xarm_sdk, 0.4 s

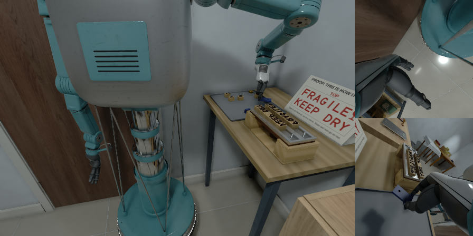R 172 -515 896, 0 0 -100, -95 30 0, 12, tips 16 28 124, 15 65 125, 7 44 63. L -74 279 542, -82 -3 -57, -54 -29 79, 96, tips 15 12 123, 21 -106 124, 4 -106 125. Base. Camera -648 -204 1268, 85 8 -52, 8 -100 -3
right.set_servo_cartesian([171.9, -515.2, 896.2, -179.8, -0.2, -107.8])
right.set_gripper_position(103)
right.move_thumb(16.1, 28.2, 124.1)
right.move_index(15.0, 65.1, 125.0)
right.move_middle(6.7, 44.4, 63.0)
left.set_servo_cartesian([-73.8, 278.5, 541.8, 126.0, 12.9, -78.8])
left.set_gripper_position(850)
left.move_thumb(15.2, 12.0, 123.1)
left.move_index(21.2, -105.7, 124.2)
left.move_middle(4.1, -106.2, 125.3)
base.move(0.0, 0.0, 0.0)

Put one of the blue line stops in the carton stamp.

right.set_servo_cartesian([128.7, -515.6, 933.2, -180.1, 0.1, -117.4])
right.set_gripper_position(0)
right.move_thumb(18.1, 48.4, 118.0)
right.move_index(18.8, 46.0, 119.1)
right.move_middle(6.6, 44.6, 63.0)
left.set_servo_cartesian([-73.7, 278.6, 541.8, 126.0, 12.9, -78.8])
